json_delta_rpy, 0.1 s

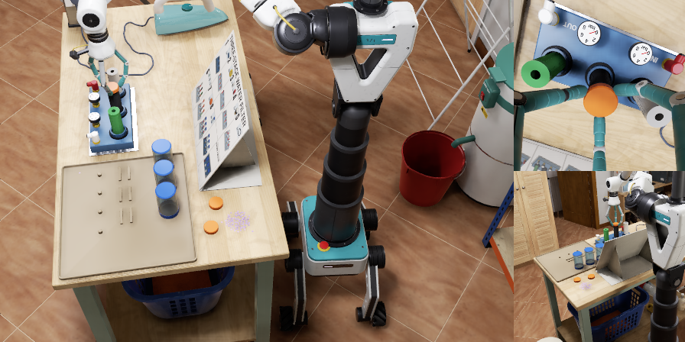R -142 -748 1014, -2 2 -100, -100 5 2, 37, tips 0 -23 199, 22 13 199, -22 13 199. Base. Camera 1321 -378 2414, -62 4 -78, 5 100 1

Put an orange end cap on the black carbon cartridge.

{"arm": {"position": {"x": 0.3, "y": 0.1, "z": -3.5}, "grip": 0.13}}
